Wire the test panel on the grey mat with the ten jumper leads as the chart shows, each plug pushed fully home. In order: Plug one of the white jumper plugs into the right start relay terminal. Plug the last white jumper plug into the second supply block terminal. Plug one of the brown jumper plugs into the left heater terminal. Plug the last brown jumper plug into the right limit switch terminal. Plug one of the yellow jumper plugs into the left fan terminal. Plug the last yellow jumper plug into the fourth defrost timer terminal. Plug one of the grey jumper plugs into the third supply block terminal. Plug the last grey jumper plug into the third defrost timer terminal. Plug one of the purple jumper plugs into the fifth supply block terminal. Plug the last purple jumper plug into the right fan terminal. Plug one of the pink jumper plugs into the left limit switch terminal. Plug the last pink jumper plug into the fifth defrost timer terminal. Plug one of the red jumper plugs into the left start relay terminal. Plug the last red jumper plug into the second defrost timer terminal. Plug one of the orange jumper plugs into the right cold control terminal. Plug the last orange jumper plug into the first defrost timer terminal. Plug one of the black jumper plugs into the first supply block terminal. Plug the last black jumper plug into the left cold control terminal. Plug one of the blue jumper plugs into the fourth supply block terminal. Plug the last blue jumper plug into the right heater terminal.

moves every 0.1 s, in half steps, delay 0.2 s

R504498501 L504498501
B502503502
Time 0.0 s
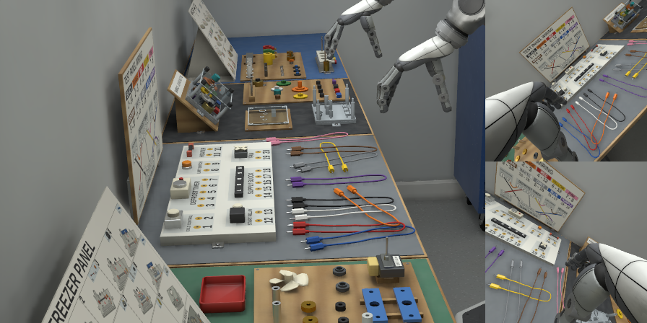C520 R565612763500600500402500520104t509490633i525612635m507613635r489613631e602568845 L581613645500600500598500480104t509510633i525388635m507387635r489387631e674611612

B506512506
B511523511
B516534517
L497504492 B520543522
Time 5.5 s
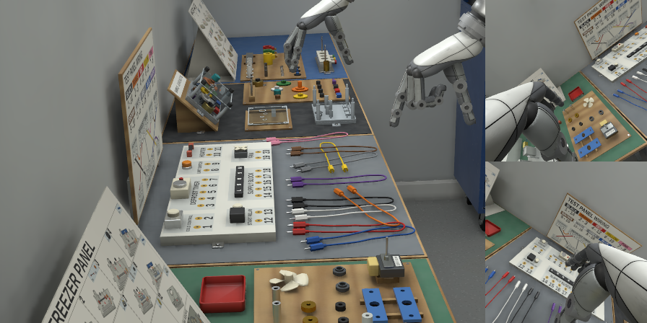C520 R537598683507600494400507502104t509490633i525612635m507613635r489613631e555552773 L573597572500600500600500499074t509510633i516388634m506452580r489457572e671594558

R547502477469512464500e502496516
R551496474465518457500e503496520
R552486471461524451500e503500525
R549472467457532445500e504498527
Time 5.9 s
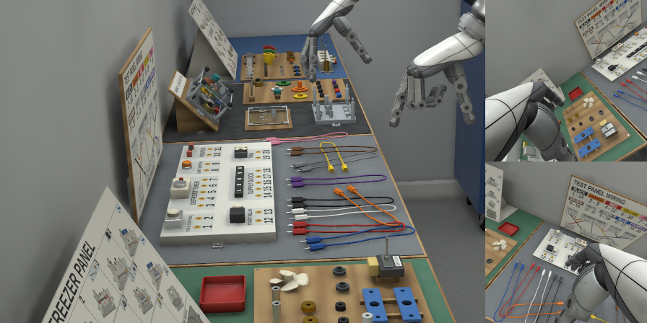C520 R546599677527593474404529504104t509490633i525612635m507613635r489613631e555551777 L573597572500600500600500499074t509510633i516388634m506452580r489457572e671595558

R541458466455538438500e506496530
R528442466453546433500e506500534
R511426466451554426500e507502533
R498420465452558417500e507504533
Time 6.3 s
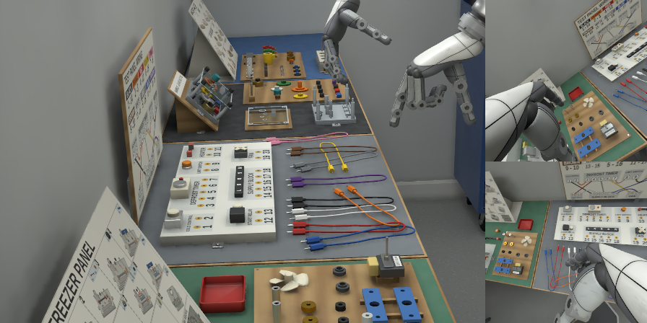C520 R558591667551558436431571510104t509490633i525612635m507613635r489613631e556549783 L573597572500600500600500499074t509510633i516388634m506452580r489457572e671595558

R506434462455560412500e504514527
R530460456459558405500e500528517
R539484459465556401500e497538507
R525498469472558395500e497542503
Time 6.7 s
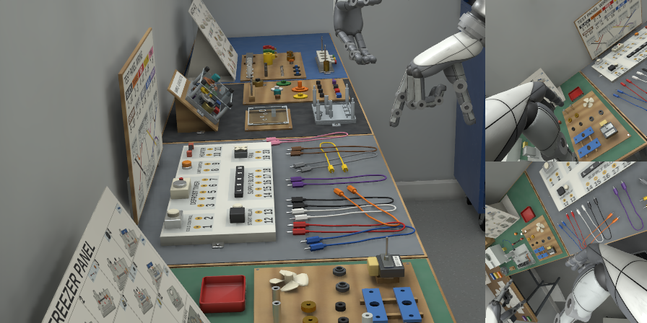C520 R559575657534503406490599500104t509490633i525612635m507613635r489613631e558549789 L573597572500600500600500499074t509510633i516388634m506452580r489457572e671595558

R493496478477566386500e497542503
R459484484478574380500
R439480492475576375500
R434490505471574375500
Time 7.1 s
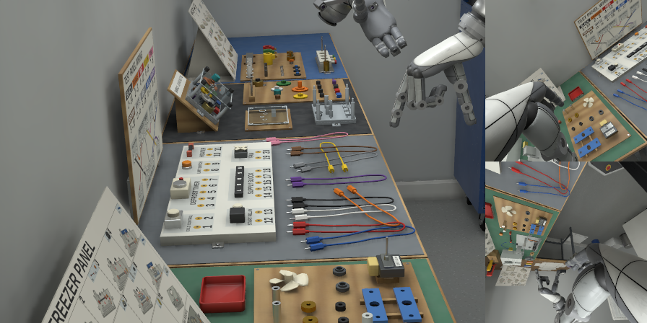C520 R558572649476479405558575469104t509490633i525612635m507613635r489613631e557555790 L573597572500600500600500499074t509510633i516388634m506452580r489457572e671595558

R436508516471572375500e498548495
R445526526470570377500e498538493
R455540532469570381500e498538489
R466554538469570385500e499538491
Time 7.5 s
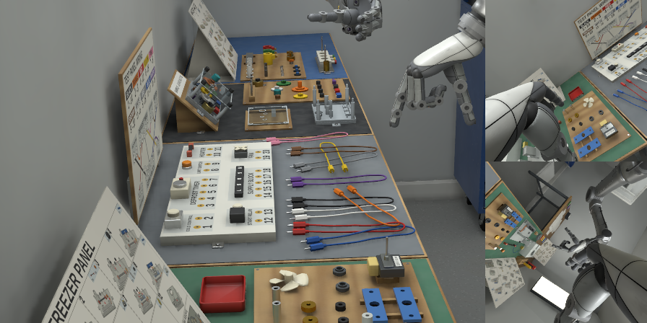C520 R541573651425515436565499424104t509490633i525612635m506613635r489613631e557563789 L573597572500600500600500499074t509510633i516388634m506452580r489457572e671595558

R476562545470570394500e500536489
R486566548472572401500e500532489
R498568551474572411500e500528489
R507566550477572420500e500528489
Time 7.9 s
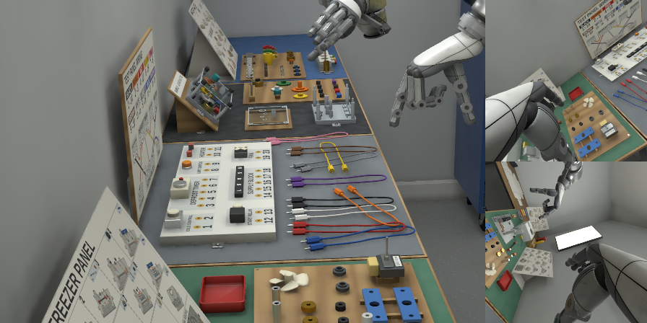C520 R534588661436568465495451413104t509490633i525612635m506613635r489613631e557571788 L573597572500600500600500499074t509510633i516388634m506452580r489457572e671595558

R514562553482570429500e501528487
R518560554487566439500e501522487
R523554552490564449500e500520489
R524546550492560459500e500516489
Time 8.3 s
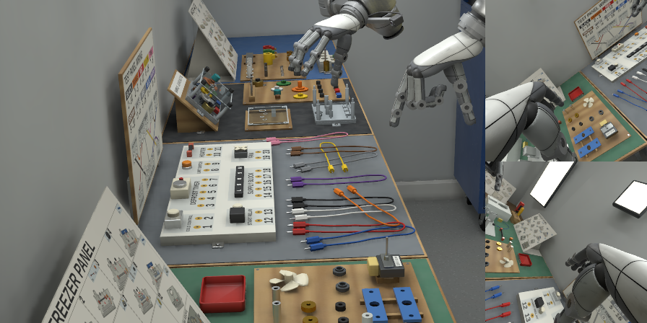C520 R536604672470593477428462441104t509490633i525612635m506613635r489613631e557577787 L573597572500600500600500499074t509510633i516388634m506452580r489457572e671595558

R524540550496554466500e501516492
R523534545498548471500e501512487
R523528541500544477500e500514489
R521520536502536484500e500510489
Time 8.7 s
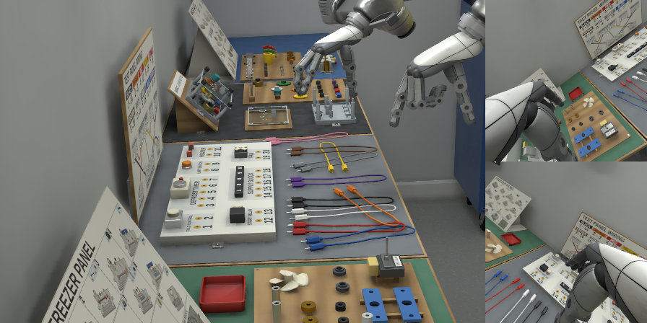C520 R541614683490597480403486480104t509490633i525612635m506613635r489613631e558582786 L573597572500600500600500499074t509510633i516388634m506452580r489457572e671595558

R516514530502530488500e499506491
R512510524504524491500
R510506519502516494500
R506504511501508496500
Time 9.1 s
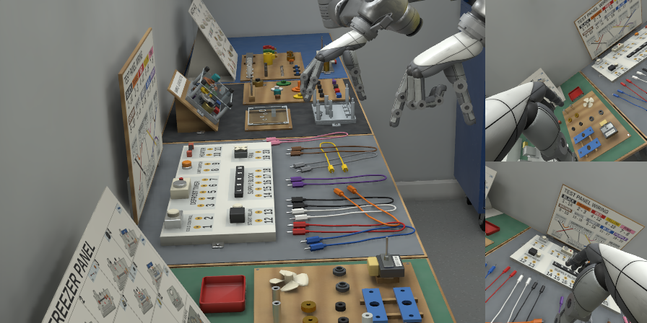C520 R545619690497598482400498506104t509490633i525612635m506613635r489613631e558585785 L573597572500600500600500499074t509510633i516388634m506452580r489457572e671595558

R504500506
hold
hold
hold
hold
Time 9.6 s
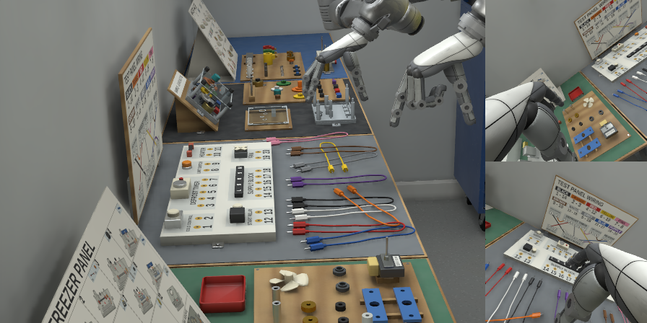C520 R546620692499598483401500511104t509490633i525612635m506613635r489613631e558586785 L573597572500600500600500499074t509510633i516388634m506452580r489457572e671595558

hold
R505498504
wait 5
L500498504
L495504509503504499500
L488514515503510497500e481506499
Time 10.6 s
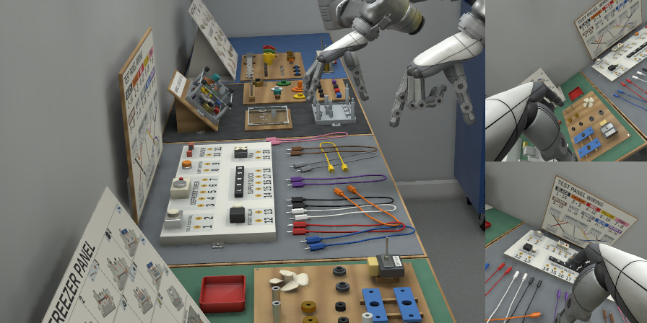C520 R546620692499598483401500511104t509490633i525612635m506613635r489613631e558586785 L573597572500600500600500499074t509510633i516388634m506452580r489457572e671595558

L478522524506516496500e470512499
L466530532508522495500e460514499
L458538542510526495500e452514501
L453544550513532494500e444516502
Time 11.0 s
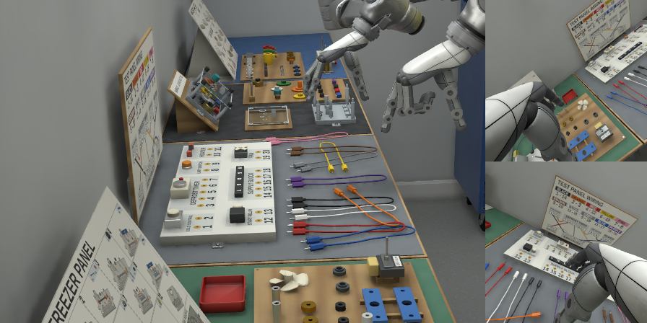C520 R546620692498598483401500511104t509490633i525612635m506613635r489613631e558586785 L569601576503600504599497490074t509510633i516388634m506452580r489457572e667596557

L449546560515536495500e435514503
L446548569515540495500e428512504
L443550577515542495500e422510507
L442550583514542497500e417506509
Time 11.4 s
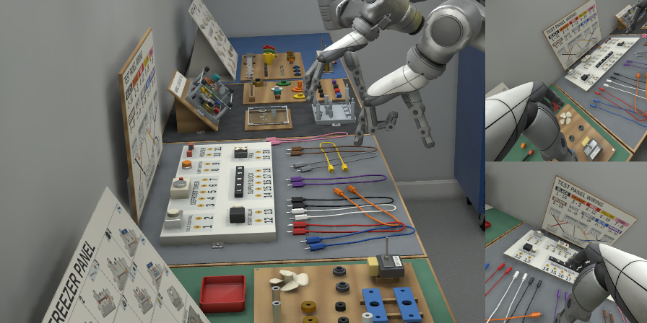C520 R546620692498598483401500511104t509490633i525612635m506613635r489613631e558586785 L558612587511599512594494465074t509510633i516388634m506452580r489457572e655598557

L444550584514544497500e414500512
L446548584514544497500e411494515
L449544583513540499500e412488518
L455540579513538501500e416482519
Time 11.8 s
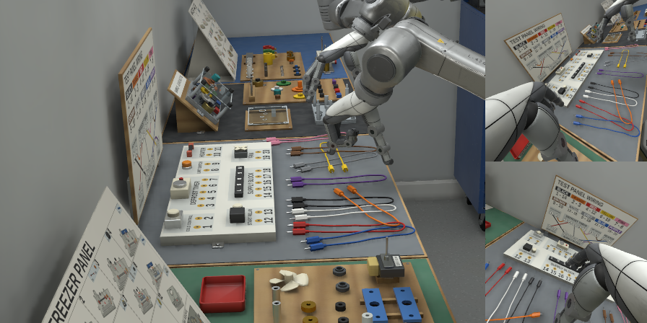C520 R546620692498598483401500511104t509490633i525612635m506613635r489613631e558586785 L546623604520596516577495436074t509510633i516388634m506452580r489457572e637598559

L458536570510536502500e420472519
L462534560507532503500e421468521
L465530551506528502500e427464521
L468526539503524503500e434460522
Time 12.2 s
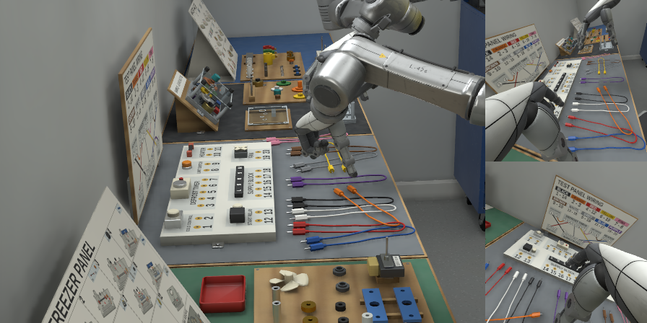C520 R546620692498599483401500511104t509490633i525612635m506613635r489613631e558586785 L536632620527595517555499417074t509510633i516388634m506452580r489457572e619594563

L470522529500520504500e440460522
L471516519500516506500e446462522
L475512510498512506500e456462520
L478508502498510506500e461460517
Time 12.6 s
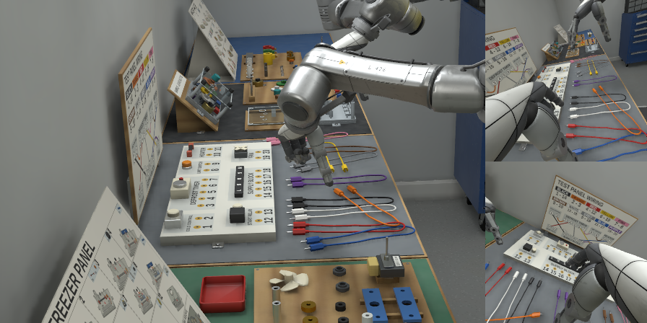C520 R546620692498598483401500511104t509490633i525612635m506613635r489613631e558586785 L528639627529595514540501408074t509510633i516388634m506452580r489457572e605585567

L482506497496508505500e468466516
L482502495496504505500e475476514
L487500495496504505500e480478512
L493500497e483488511
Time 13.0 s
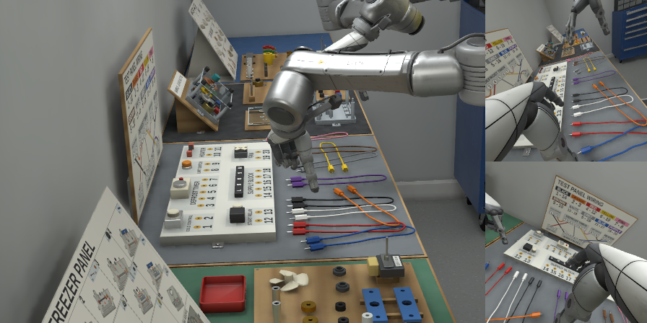C520 R546620692498598483401500511104t509490633i525612635m506613635r489613631e558586784 L523641627526596510533501406074t509510633i516388634m506452580r489457572e597577570

Le491498507
hold
L502498501
hold
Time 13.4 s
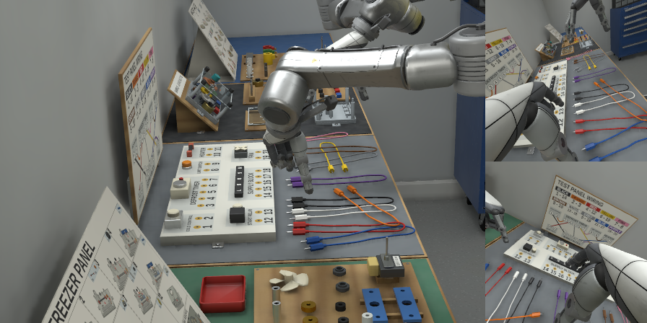C520 R546620692499598483401500511104t509490633i525612635m506613635r489613631e558585785 L521641626525596508532500405074t509510633i516388634m506452580r489457572e594573572

hold
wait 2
L505496504
L505494504
hold
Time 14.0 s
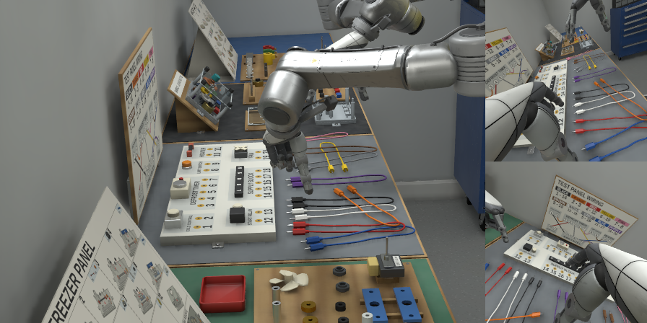C520 R546620692499598483401500511104t509490633i525612635m506613635r489613631e558585785 L521641626525596508532500405074t509510633i516388634m506452580r489457572e594573572

hold
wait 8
L503502503t501497501i500504501
L503514503499502502500t501494501i500509502
L503544503499504502500t502491500i500512501
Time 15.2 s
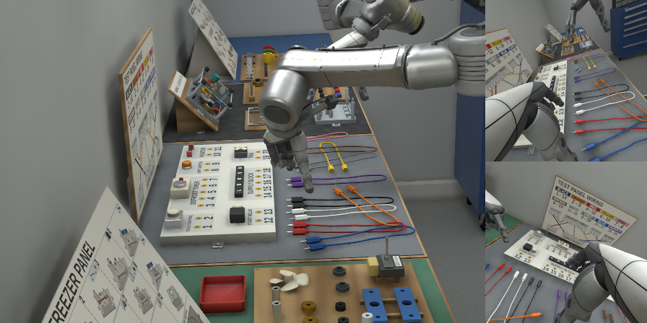C520 R546620692499598483401500511104t509490633i525612635m506613635r489613631e558585785 L521641626525596508532500405074t509510633i516388634m506452580r489457572e595573571

L501574503500504500500t502490500i500512500e482540519
L502592501500506500500t502490500i500510498e478550524
L501592503499506502500t502490498i500509495e482554525
L503574503499504502500t502490494i500509491e485546522
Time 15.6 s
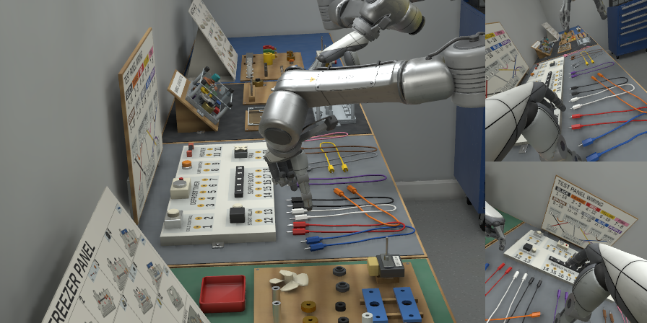C520 R546620692498598483401500511104t509490633i525612635m506613635r489613631e558585785 L521653626525596508529500404055t511499634i517403635m506452580r489457572e593578573

L504552501t503490491i500509490
L504526501t502491491i500509494
Lt502491494i501510498
Lt502491497i501510499
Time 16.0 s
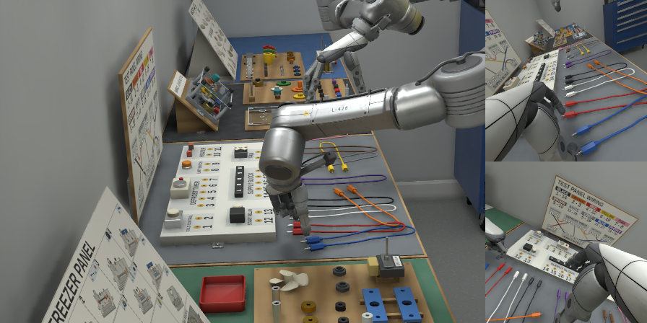C520 R546620692498598483401500511104t509490633i525612635m506613635r489613631e558586785 L521668626525597507526500404034t514484626i517417625m506452580r489457572e590587577

Li500505500
Lt501496500i501504500
Lt500496500i500503500
Lt500498500
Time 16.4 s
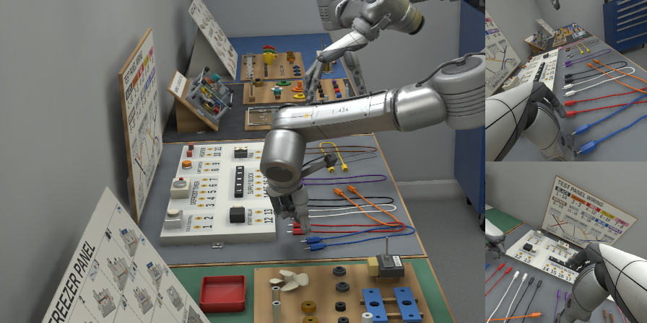C520 R546620692498598483401500511104t509490633i525612635m506613635r489613631e558586785 L521668626525597507526500404019t516475622i517426624m506453580r489457572e590588577

Lt501496500
Lt500496499i501506498m500500499r500500499
Lt500499500i500501500m500500501r500499500
Lt500498500i500502500m500500501r500499500
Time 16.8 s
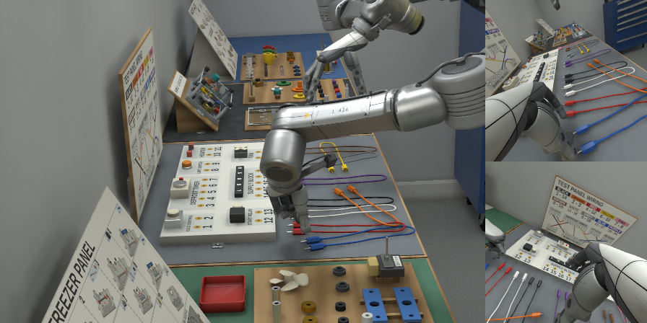C520 R546620692499598483401500511104t509490633i525612635m506613635r489613631e558586785 L521668626525597507526500404014t516471622i518429624m507453580r489457571e591588577

Lt500500501i500498501r500500501
Li500499500r500501500
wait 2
L512510502500502500500t501496500i500504500
L519522505t501493498i501506498m500500499r500500499
